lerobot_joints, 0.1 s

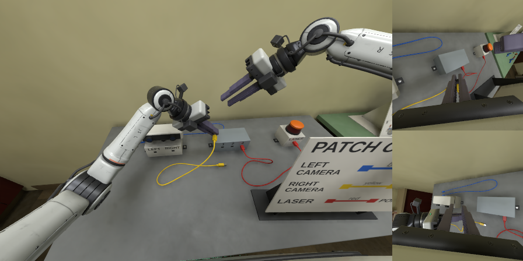R joints 106 54 -98 95 -61 58 43, 552 -146 294, 27 59 -76, -3 -78 -62, 26. L joints 48 6 -40 91 -123 83 44, 509 -103 172, 16 -67 -72, -23 -74 64, 7. Torso joints 385. Base. Head -4 46. Camera 151 -5 556, 70 -5 -72, -7 -100 0
{"right_j1.pos": 106.1, "right_j2.pos": 53.6, "right_j3.pos": -97.6, "right_j4.pos": 94.6, "right_j5.pos": -61.1, "right_j6.pos": 58.1, "right_j7.pos": 43.3, "right_grip.pos": 20, "left_j1.pos": 47.5, "left_j2.pos": 5.9, "left_j3.pos": -39.8, "left_j4.pos": 91.3, "left_j5.pos": -122.6, "left_j6.pos": 82.8, "left_j7.pos": 43.9, "left_grip.pos": 5, "t1.pos": 385.2, "forward.pos": 0.0, "left.pos": 0.0, "turn_left.pos": 0.0, "pan.pos": -3.8, "tilt.pos": 45.8}

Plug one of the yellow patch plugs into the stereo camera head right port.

{"right_j1.pos": 106.1, "right_j2.pos": 53.5, "right_j3.pos": -97.6, "right_j4.pos": 94.5, "right_j5.pos": -61.2, "right_j6.pos": 58.0, "right_j7.pos": 43.4, "right_grip.pos": 20, "left_j1.pos": 49.0, "left_j2.pos": 4.9, "left_j3.pos": -36.4, "left_j4.pos": 88.9, "left_j5.pos": -122.1, "left_j6.pos": 82.8, "left_j7.pos": 50.3, "left_grip.pos": 0, "t1.pos": 385.2, "forward.pos": 0.0, "left.pos": 0.0, "turn_left.pos": 0.0, "pan.pos": -3.7, "tilt.pos": 45.7}
